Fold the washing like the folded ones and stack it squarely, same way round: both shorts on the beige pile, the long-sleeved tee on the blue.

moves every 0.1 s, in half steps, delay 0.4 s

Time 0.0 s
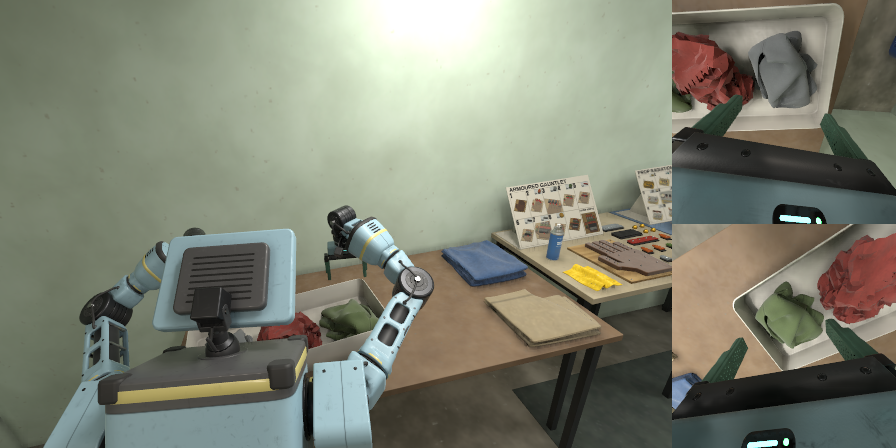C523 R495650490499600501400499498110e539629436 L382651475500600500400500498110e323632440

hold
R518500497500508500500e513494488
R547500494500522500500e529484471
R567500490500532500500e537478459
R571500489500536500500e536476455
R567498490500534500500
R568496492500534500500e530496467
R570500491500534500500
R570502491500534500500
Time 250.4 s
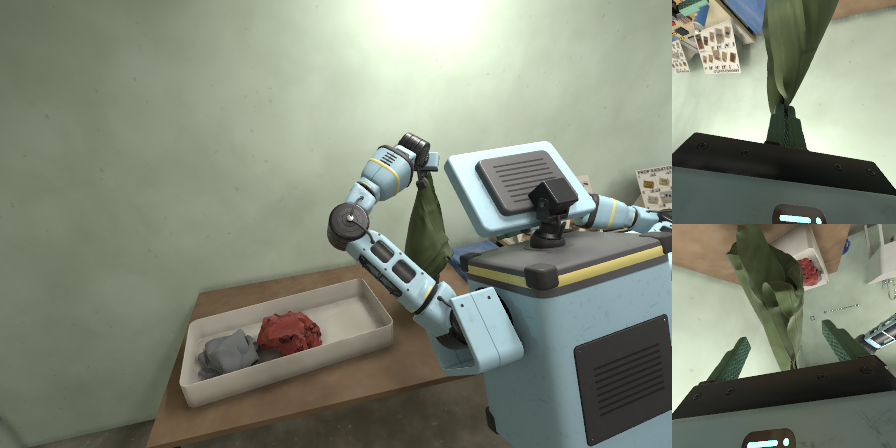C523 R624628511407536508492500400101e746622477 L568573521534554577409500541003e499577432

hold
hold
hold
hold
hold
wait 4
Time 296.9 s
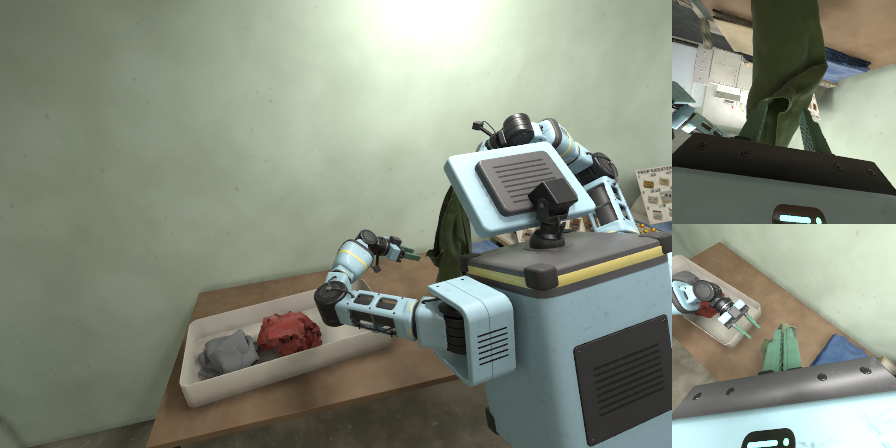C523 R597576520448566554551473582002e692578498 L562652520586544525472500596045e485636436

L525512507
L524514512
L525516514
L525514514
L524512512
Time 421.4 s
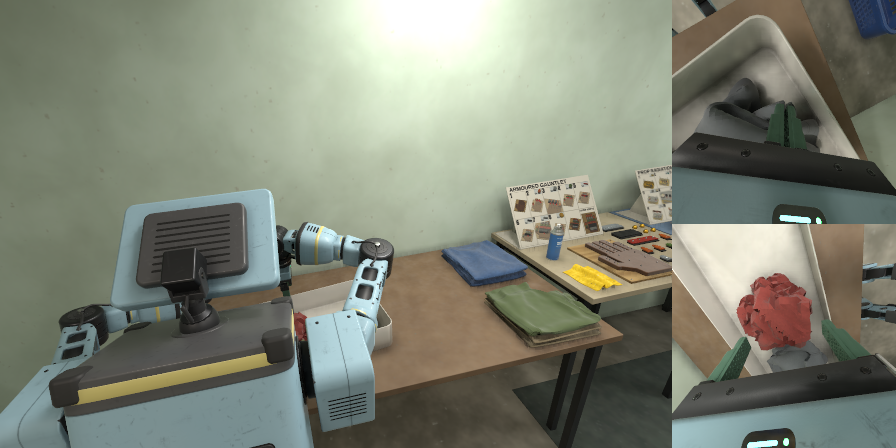C523 R446657479499600506512506401097e519614453 L364692462484595474415500552003e318629423

R506498500497502514500 L500440506513508490500
R504498500495502515497 L500442504511508491500e483470483
R506498500496502517500 L500442506513508490500
R506498500498500516500 L502442506513508490500
R506498500495500515500 L504442505513510490500
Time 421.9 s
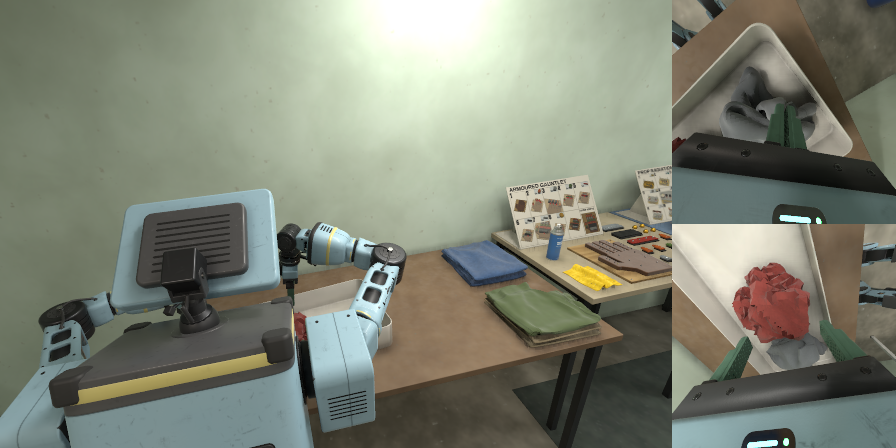C523 R448656479485599503510505401093e526617450 L365676464491599487419500559003e313622419

R506498500495502515496 L503440507513510490500
R506500500497502514500 L504440509514510488500
R506500498497502514500 L504438509515510483500
R504498499497502514500 L504434509516510481500e482480477
R504500499499500513497 L504434509517510483500
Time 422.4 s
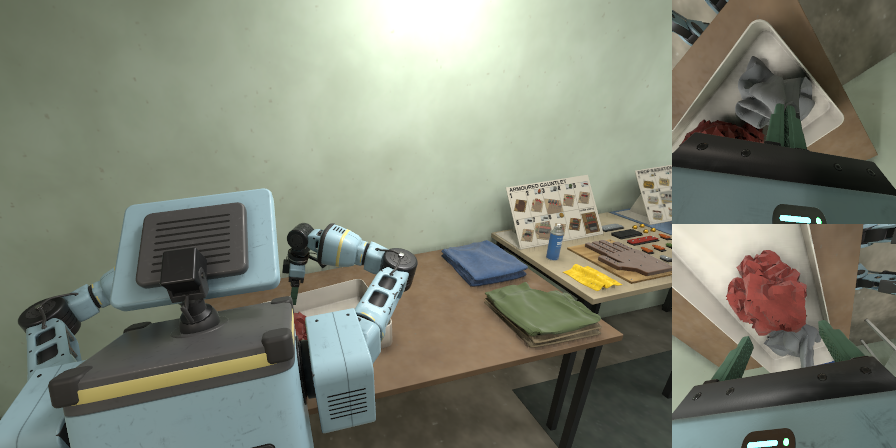C523 R449656479471596500508503400088e533621447 L365660465499600500424500565003e308616415

R503502497499500513500 L504434509517512483500
R504502499497502514500 L506436509516512481500
R504500499497502514500 L506434509516510481500
R504500499498502512496 L507436508517510483500
R504502499498500512500 L507434508517512483500
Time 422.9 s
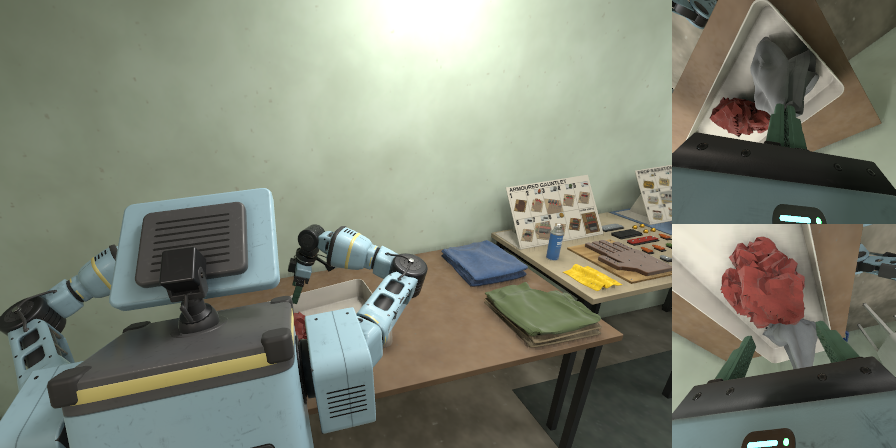C523 R450656478459591499507502400085e538624443 L366643468516598514431501573003e304611409

R504498500499500513500 L508432510516512481500e493488488
R506500500497502514500 L508430510516512481500
R504500499497502514500 L506430509517510483500
R502502499499502513500 L506434509514508481500
R499500496499500513497 L507438508511508480500
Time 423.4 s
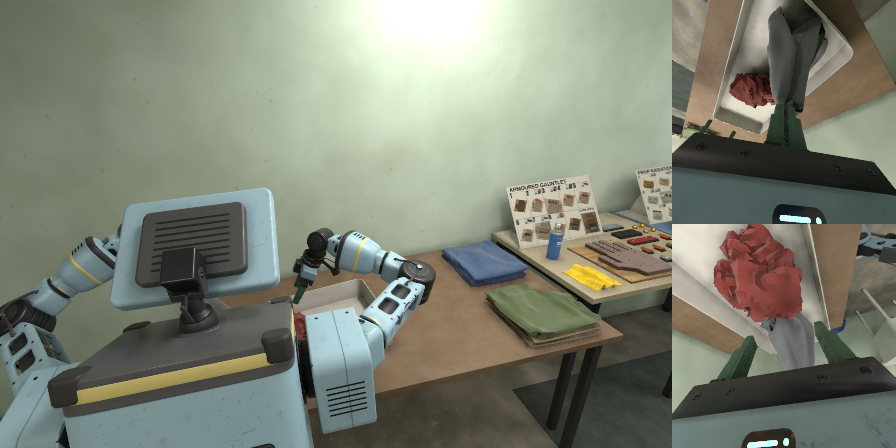C523 R451656478448586498506501400081e543627440 L368626470534591525439501580003e301609406

R497500497499502513507 L509440507512508482500
R497500497499502513500 L509438505510506483500e501488497
R497500497499502513500e514502488 L507436506510506483500
R497500497499502513500 L507436506510506483500
R497498497501502513500 L507436506511506480500
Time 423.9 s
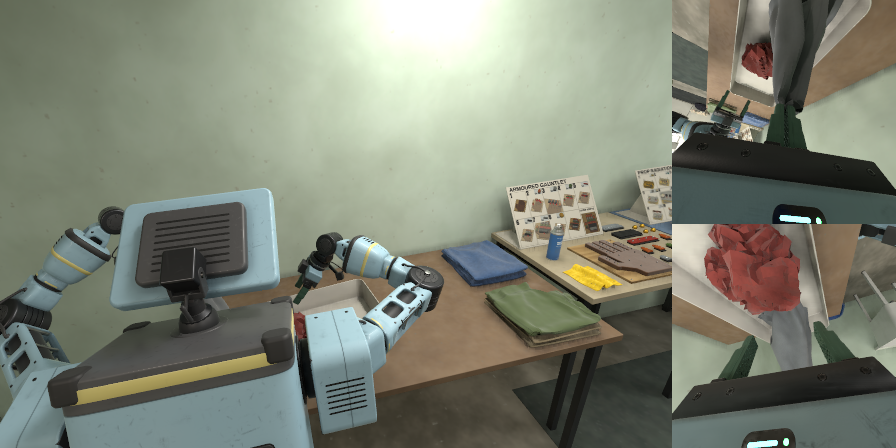C523 R451656478438578497504500400078e547630436 L370609472551580532446500584003e301608405

R497500497501502513500 L507436506511506480500
R497500499500502515503 L507438506510508483500
R497500497500500515497 L507436506510508483500
R497502497499502513500 L507438508510506483500e509488505
R497500497498502512500 L503442507510506483500
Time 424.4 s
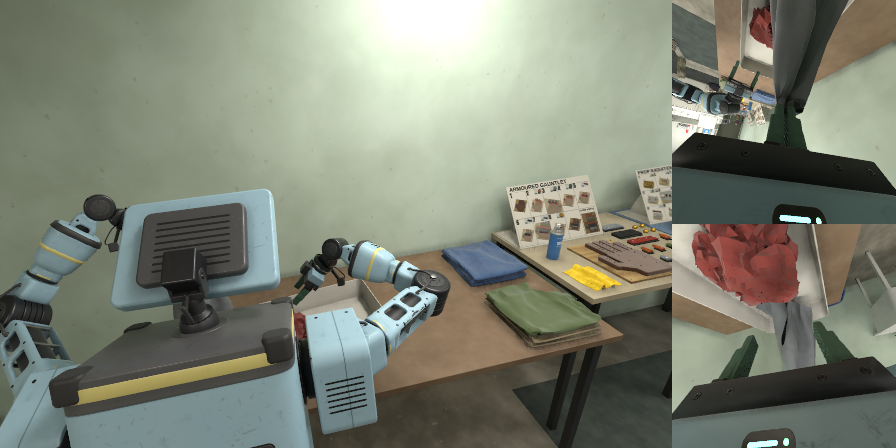C523 R450656477429570498502500400078e550631433 L371592474565567536451501587003e303605406

L501462504506504489500
R498498501501500504500
hold
hold
hold
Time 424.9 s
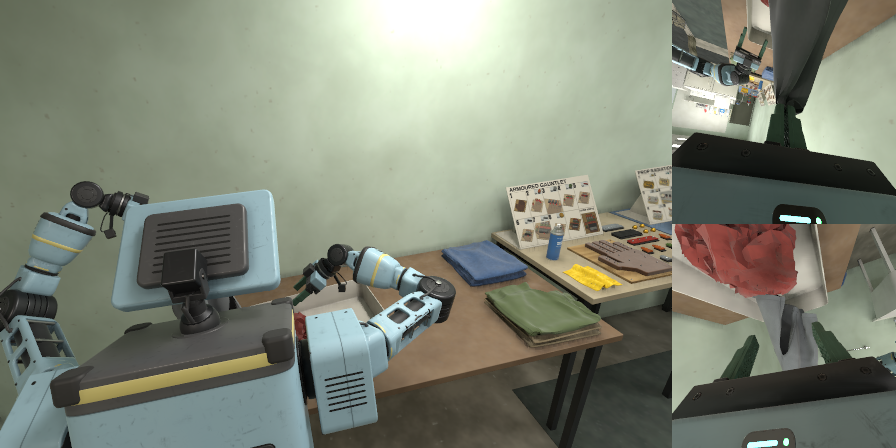C523 R450656477422562499501499400075e552634430 L373577475575555537456500590003e306602408

hold
R499500498
hold
hold
L500498500501500497500
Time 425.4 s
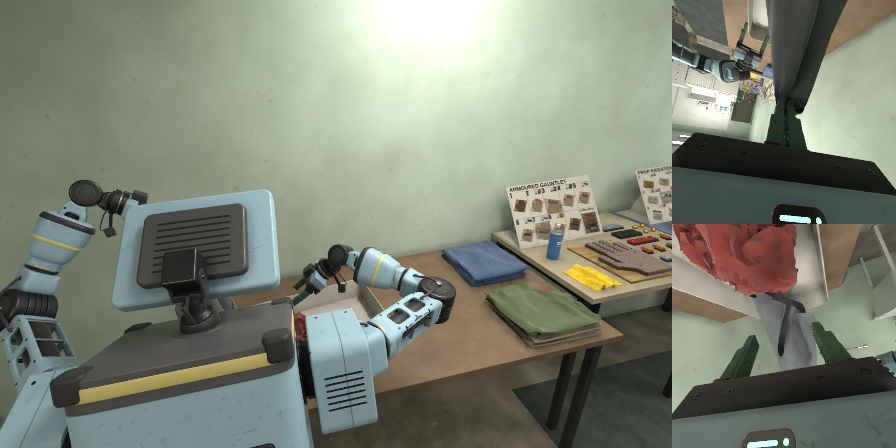C523 R449656477421562499501500400075e553634430 L373577475575555537456500590003e306602408

hold
hold
hold
hold
hold
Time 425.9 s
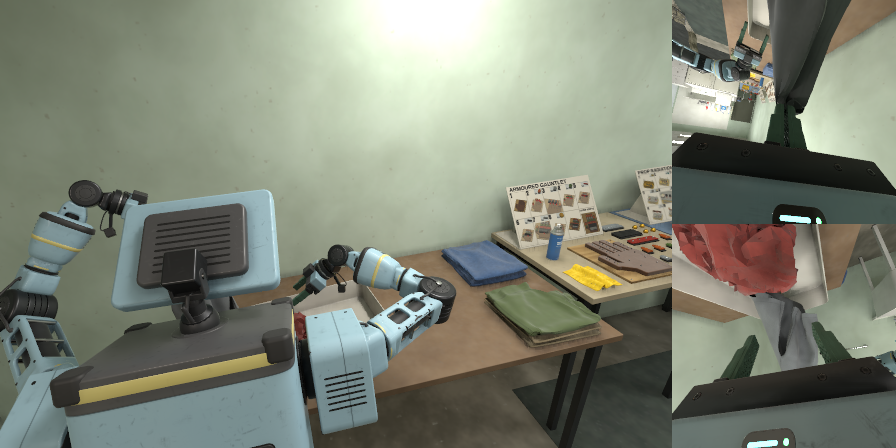C523 R449656476421562499501500400075e553634430 L373577475576554537456500590003e305603408

hold
hold
hold
hold
hold
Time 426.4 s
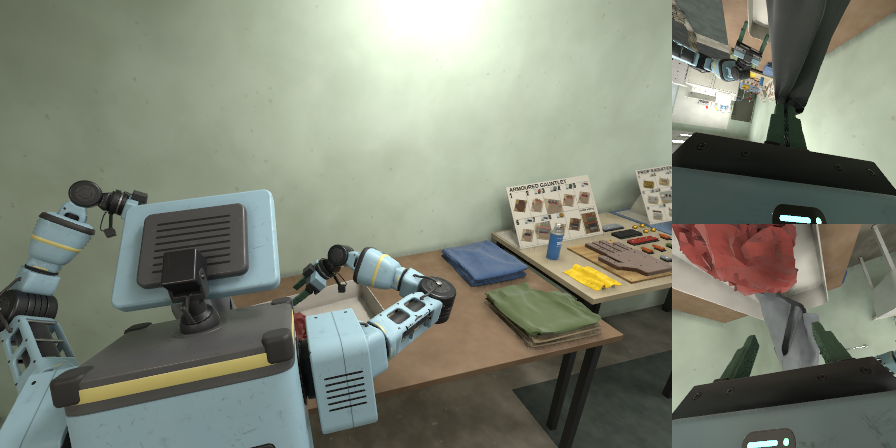C523 R449656477421562499501500400075e553634430 L373577475576554537456500590003e305603408

hold
hold
hold
hold
hold
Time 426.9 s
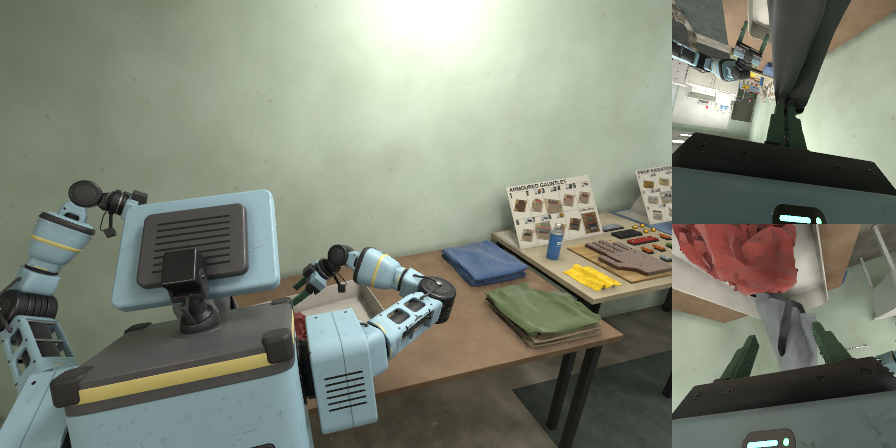C523 R449656477421562499501500400075e553634430 L373577475576554537456500590003e305603408

hold
hold
hold
hold
hold
